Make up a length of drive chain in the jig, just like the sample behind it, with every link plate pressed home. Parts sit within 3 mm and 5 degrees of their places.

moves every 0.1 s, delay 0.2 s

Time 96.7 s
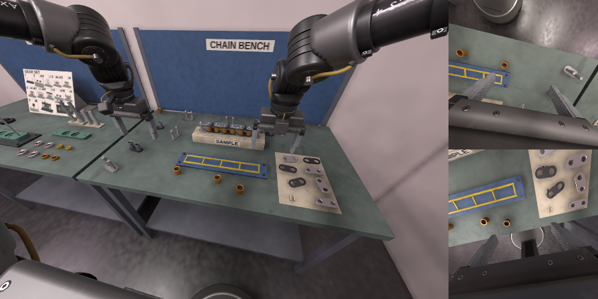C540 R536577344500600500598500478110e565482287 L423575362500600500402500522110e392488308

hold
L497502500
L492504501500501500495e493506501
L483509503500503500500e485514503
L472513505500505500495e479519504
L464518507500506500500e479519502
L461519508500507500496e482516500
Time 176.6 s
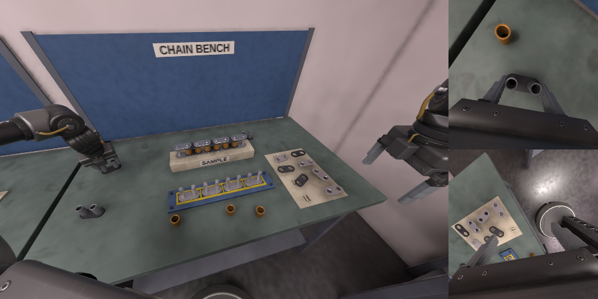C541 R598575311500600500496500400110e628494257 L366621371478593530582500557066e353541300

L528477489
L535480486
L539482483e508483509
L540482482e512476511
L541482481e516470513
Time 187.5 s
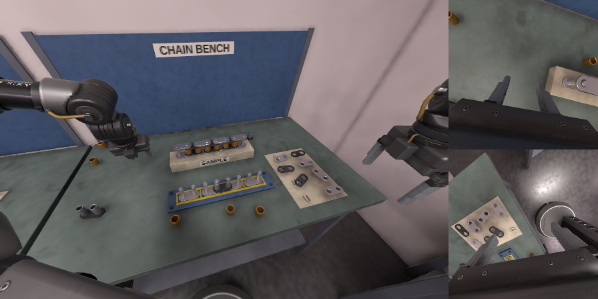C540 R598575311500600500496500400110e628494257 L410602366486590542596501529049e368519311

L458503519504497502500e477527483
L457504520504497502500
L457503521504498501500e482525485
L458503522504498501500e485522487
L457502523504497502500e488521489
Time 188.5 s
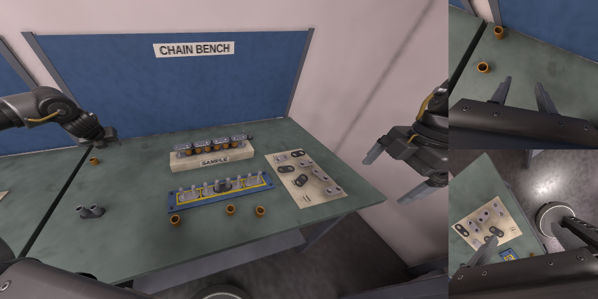C540 R598575311500600500496500400110e628495257 L364606389478583552592500539049e353539299

L468509520
L471511519
L474511518
L475510517
L474510518
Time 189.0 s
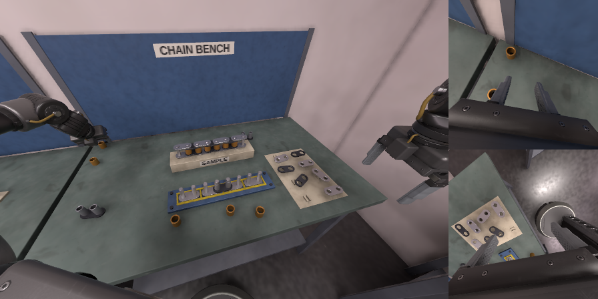C540 R598575311500600500496500400110e628495257 L348611399477581553592500540049e354541302

L474510519e511509517
L476510518e512511518
L482507514
L488505509
hold
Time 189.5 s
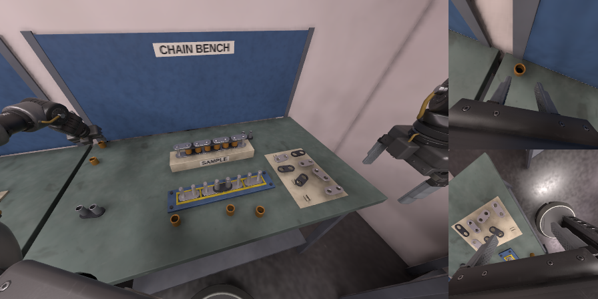C541 R598575311500600500496500400110e628494257 L335615407477581553592500539049e360545310

L499500501
hold
hold
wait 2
L500502501
L499506502
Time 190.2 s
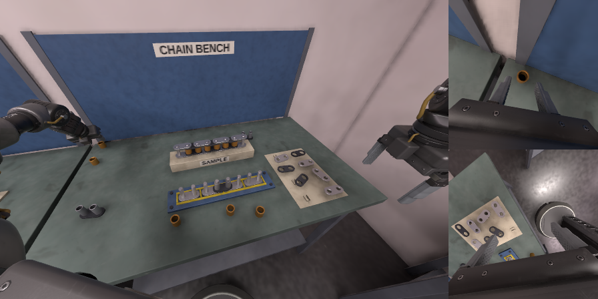C540 R598575311500600500496500400110e628494257 L334616408477581554592500539049e361545311

L498511505
L496514508
L495516510
L496515510
L497512507
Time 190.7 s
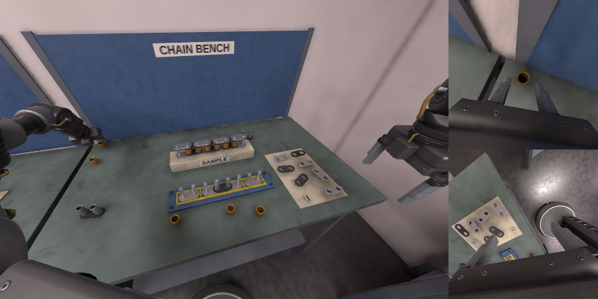C540 R598575311500600500496500400110e628494257 L332622411477581554592500539049e364549316

L498507504501499501500
L499504502
hold
hold
hold
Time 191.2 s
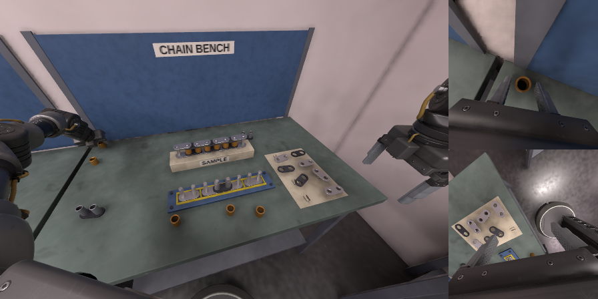C540 R598575311500600500496500400110e628494257 L332625414476581554592500540049e367552319

L500499500500500500460
L500499500500500500460
L500500500500500500460
L500500499500500500460
L500500500500500500470
L500500500
hold
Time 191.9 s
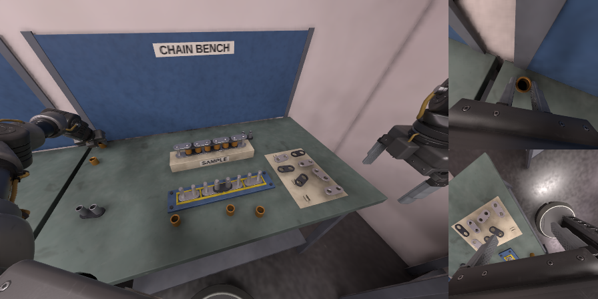C540 R598575311500600500496500400110e628494257 L331625414476581554592500540029e367552319

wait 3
L500496499
L501492497
L504483494
L509476490
L517472484
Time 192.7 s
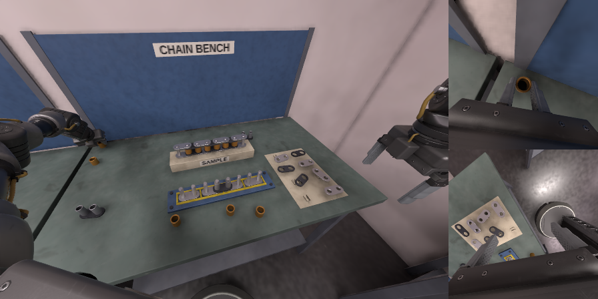C541 R598575311500600500496500400110e628494257 L332624413476581554592500540029e365550317

L523471480
L527471477
L530473477499501499500
L534478479
L538483481498502499500
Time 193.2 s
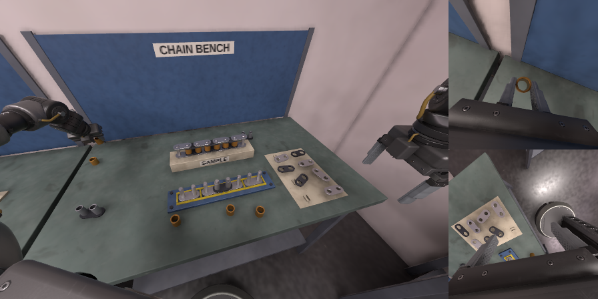C540 R598575311500600500496500400110e628494257 L342609404476580554592500540029e355542304

L541488482498503499500
L543492482497503499500e499493497
L545495481497504499500e501492500
L547495481497504499500
L546495481497504499500
